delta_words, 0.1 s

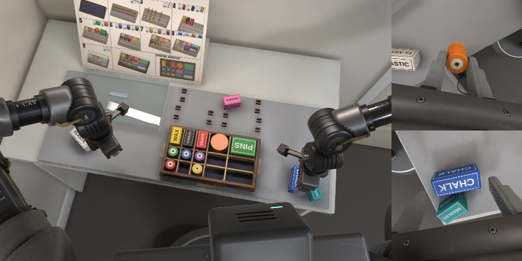R 292 1034 250, 0 100 0, 24 0 97, 89. L -257 999 328, 0 100 0, 58 0 -82, 30. Base. Camera 1113, -1 93 36, 100 1 0

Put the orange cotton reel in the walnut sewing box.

R right 0 L right 40 near 8 tipaway 0 close 4 B500500500
